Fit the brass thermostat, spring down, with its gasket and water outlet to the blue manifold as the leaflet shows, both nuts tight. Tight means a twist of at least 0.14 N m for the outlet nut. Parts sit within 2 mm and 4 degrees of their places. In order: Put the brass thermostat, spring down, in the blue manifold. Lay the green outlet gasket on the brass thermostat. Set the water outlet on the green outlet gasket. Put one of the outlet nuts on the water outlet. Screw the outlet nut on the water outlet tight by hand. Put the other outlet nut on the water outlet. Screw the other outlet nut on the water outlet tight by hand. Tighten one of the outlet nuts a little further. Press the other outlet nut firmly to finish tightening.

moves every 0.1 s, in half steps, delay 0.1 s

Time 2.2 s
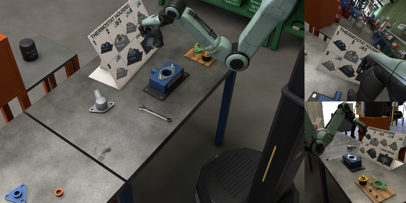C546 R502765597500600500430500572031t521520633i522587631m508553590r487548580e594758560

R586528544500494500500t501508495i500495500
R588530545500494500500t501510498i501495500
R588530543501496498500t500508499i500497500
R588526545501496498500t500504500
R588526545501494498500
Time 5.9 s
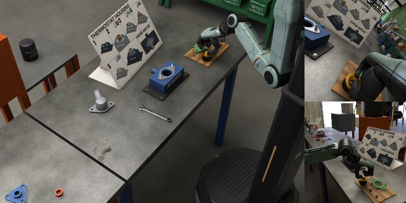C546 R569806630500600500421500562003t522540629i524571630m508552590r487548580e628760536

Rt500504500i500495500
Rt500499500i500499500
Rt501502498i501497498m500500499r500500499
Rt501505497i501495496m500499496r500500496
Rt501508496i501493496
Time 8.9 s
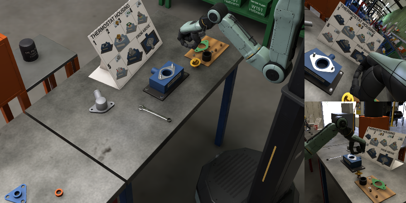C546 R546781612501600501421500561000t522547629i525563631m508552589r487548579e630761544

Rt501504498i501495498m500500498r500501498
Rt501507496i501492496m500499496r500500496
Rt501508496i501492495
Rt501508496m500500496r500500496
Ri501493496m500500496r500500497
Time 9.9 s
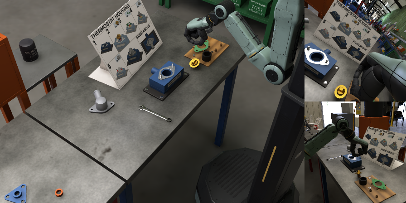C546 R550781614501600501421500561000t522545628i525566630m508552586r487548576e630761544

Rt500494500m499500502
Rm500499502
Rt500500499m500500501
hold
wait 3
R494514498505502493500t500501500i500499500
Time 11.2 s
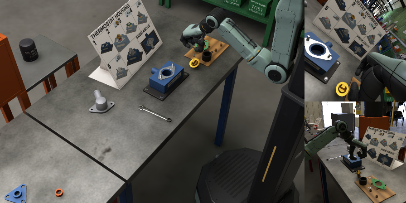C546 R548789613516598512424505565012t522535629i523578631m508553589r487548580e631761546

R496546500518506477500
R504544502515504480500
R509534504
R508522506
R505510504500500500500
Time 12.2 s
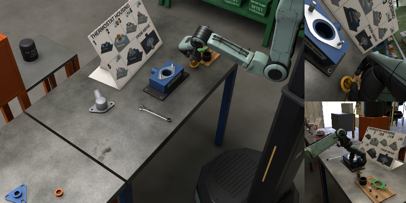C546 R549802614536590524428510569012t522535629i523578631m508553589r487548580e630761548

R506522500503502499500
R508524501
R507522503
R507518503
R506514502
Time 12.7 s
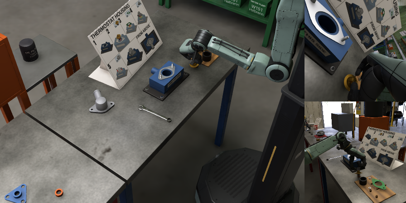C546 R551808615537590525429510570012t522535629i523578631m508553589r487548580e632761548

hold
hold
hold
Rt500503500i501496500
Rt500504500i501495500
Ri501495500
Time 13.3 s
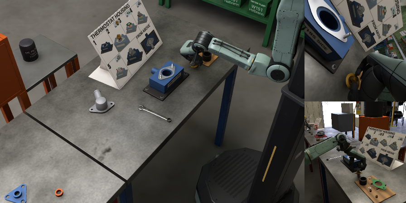C546 R551809615537590525429510570009t522536629i524576631m508553589r487548580e632761547

Rt500503500i500495500
Ri500495500
Rt500502500i500495500
Rt500502500i501495500
Rt500504500i501495500
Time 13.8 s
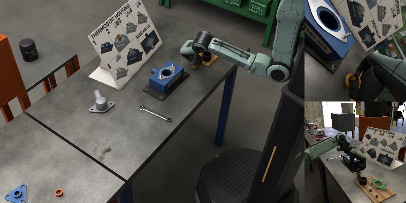C546 R551809615537590525429510570002t522540629i524569631m508553589r487548580e632761547

Rt500502498i501497498m500500499r500500499
Rt501506496i501494496m500500496r500500496
Rt501509494i501492494
Rm500500496r500500496
Rt501510496i502490495m500500496r500500497
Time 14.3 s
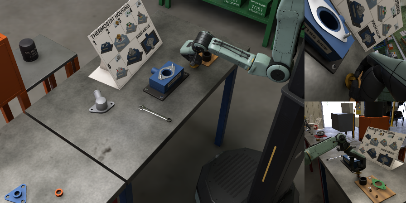C546 R551809615537590525429510570000t522541628i525567630m508553586r487548576e632761547

Rm500500496r500500497
Rm500500496r500500497
R500494500m500500496r500501497
R500486500
R499474497m500500497r500501497
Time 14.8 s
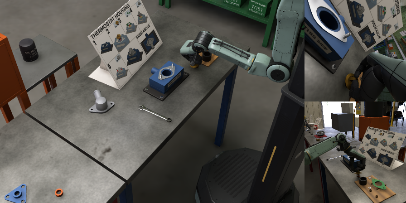C546 R551809615537590525429510570000t522541628i525567631m508553580r487548572e632761547

R498462499
R500448500497500501500m500501498r500501497
R502432501493498506500
R500426500491496511500
R498428499491496511500m500500499r499502499
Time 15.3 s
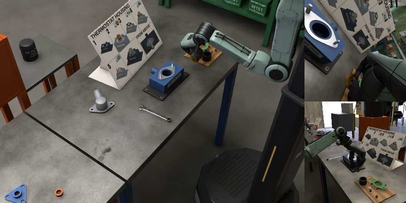C546 R551796615534591523428509569000t522541628i525567631m508554577r487550568e631761548

R487440490491498511500
R470458479491498511500
R455476468491496511500
R443492459488496513500
R438500455488496514500
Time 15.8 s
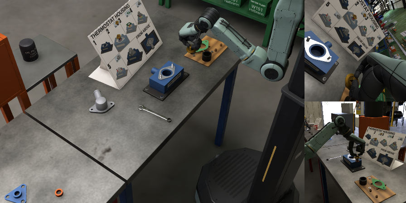C546 R543782609521597515425506565000t522541628i525567631m508554576r486552567e625762550

R437500453487496516500
R438500451487496516500
R438502451487496516500
R440504452489496515500
R445508456490496513500
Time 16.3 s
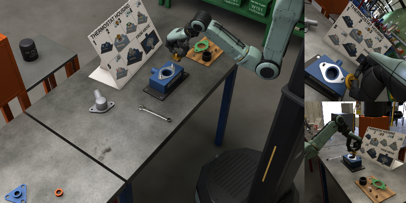C546 R526783596508600505422503562000t522541628i525567631m508554576r486552567e621762552

R454516464492496510500
R469526474
R485530485498500504500
R495526496
R500514500
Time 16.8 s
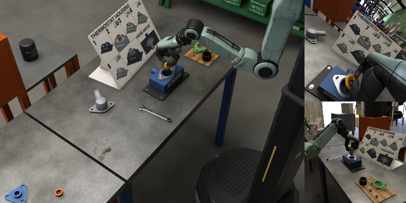C546 R515789587501600500420501560000t522541628i525567631m508554576r486552567e619762553

R500506500
hold
hold
hold
R504514502501500503500
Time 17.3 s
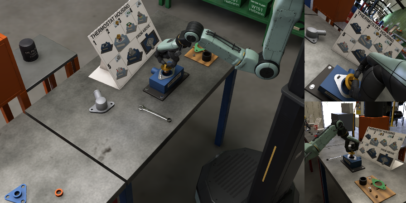C546 R515790587501600500420500560000t522541628i525567631m508554576r486552567e620762552

R505530504503500503500
R503534503503500503500
R502530501502500505500
R500522500
R500516500
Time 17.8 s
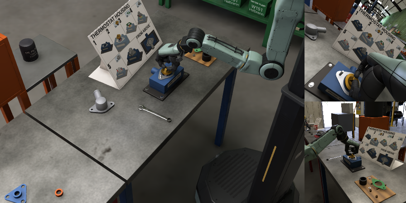C546 R515798587497600502420497560000t522541628i525567631m508554576r486552567e625762551

R500508500
hold
hold
Rt501505498i501495497
R500500500t500499500i500499500
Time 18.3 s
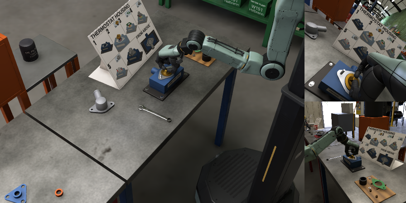C546 R515799587497600502420496560000t522541628i525567631m508554576r486552567e625762551

Ri500501500
Rt500499500
Rt500499500i500501500
Ri500501500
Rt500495500i499506499m500500501r500500501
Rt500493501i499510499m500499506r500498505
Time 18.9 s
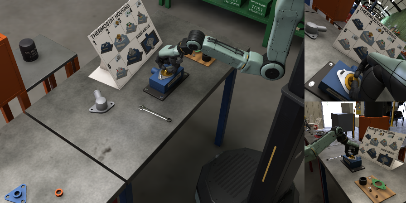C546 R515799587497600502420496560003t522539629i525569631m508554576r486552567e625762551

Rt500495500m500499507r500499506
Rt500498500m500500507r500499506
Rt500501499m500500507r501499506
R500498500t500501500m500500506r501499505
R500494500t500501500m500500505r501498505
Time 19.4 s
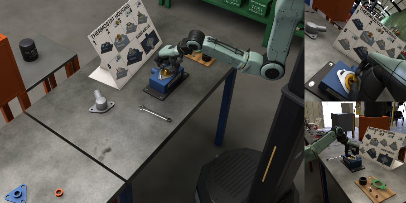C546 R515799587497600502420496560013t522534628i524578630m508553586r486550576e625762551

R500488500r500499503
R500482500
R500476500
R500468500
R499462502
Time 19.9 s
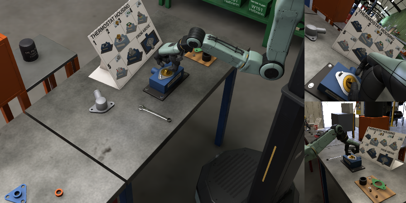C546 R515795587497600502420496560012t522534629i524579630m508553589r487549580e624762551

R499470502
hold
R500498500
hold
hold
R504486506
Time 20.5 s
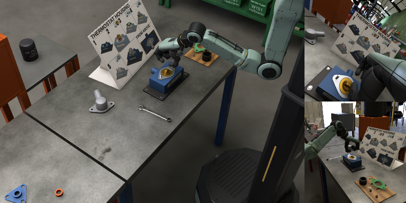C546 R515790588497600502420496560012t522534629i524579630m508553589r487549580e622762552

R511472515
R528472531
R544478546
R556488564
R564496576499500497500
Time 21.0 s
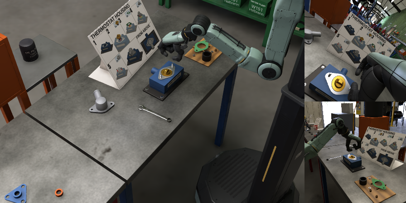C546 R523783596497600502420496560012t522534629i524579630m508553589r487549580e625762551

R569502578
R569502578
R569502578
R570502576502500496500
R570502576
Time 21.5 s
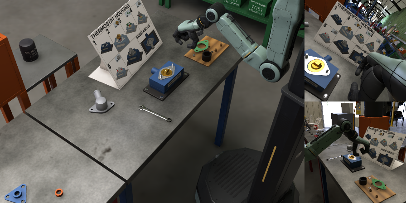C546 R542784618498600501420497560012t522534629i524579630m508553589r487549580e625762548

R568500578
R567502579499502497500
R566508577
R558522569502500496500
R550538557502500496500
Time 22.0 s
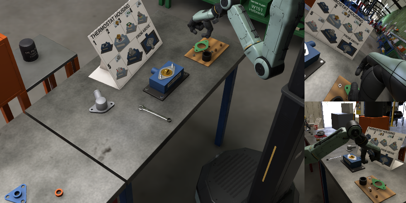C546 R559785637499600500420499560012t522534629i524579630m508553589r487549580e621762552

R536558543
R525574530
R515574517501500498500
R509566510
R505550504
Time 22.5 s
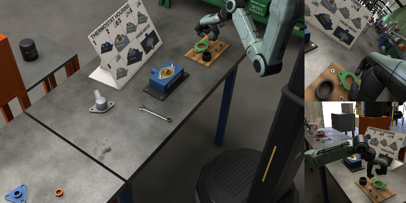C546 R569801649500600500420500560012t522534629i524579630m508553589r487549580e621762555

R504532502
R503514499
R501504498
R500500500
hold
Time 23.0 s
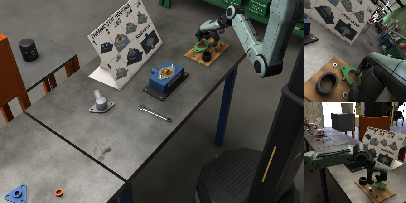C546 R570809649500600500420500560012t522534629i524579630m508553589r487549580e621762553

hold
R502508501
R504518502
R504522502
R502520501
R502516501
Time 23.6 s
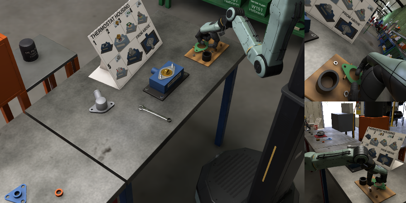C546 R570813650500600500420500560012t522534629i524579630m508553589r487549580e621762553

R500514500
R500508500
R500502500
hold
hold
Rt500502500i500498500
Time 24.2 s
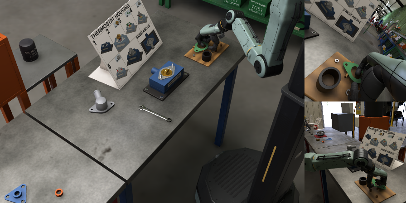C546 R571815650500600500420500560012t522534629i524579630m508553589r487549580e621762553

Rt500505500i500495500
hold
Ri500495500
Ri500495500
Rt500501500i500495500
Rt500501500i500495500
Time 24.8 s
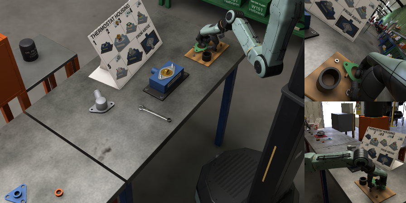C546 R571815650500600500420500560003t522539629i524571631m508553589r487549580e621762553

Rt500503500i500495500
Rt500504500i500495500
Rt500504500i500495500
Rt500501499i500499499
Rt501503497i501497497m500500498r500500498
